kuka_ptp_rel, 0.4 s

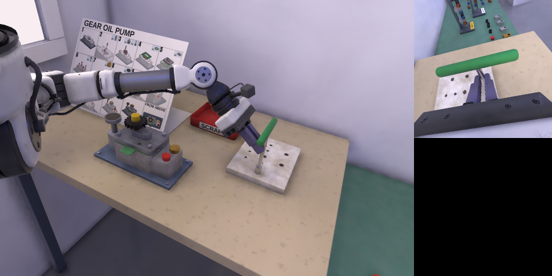R joints -51 71 88 112 79 56 37, 695 -219 102, 0 -77 -64, -100 0 0, 9. Torso joints 659. Base. Camera 124 -336 517, 74 34 -58, 46 -88 7

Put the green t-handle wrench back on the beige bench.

PTP_REL {A1 0.01, A2 0.76, A3 -0.94, A4 0.40, A5 -0.69, A6 0.48, A7 -0.66}
GRIP(0.2)
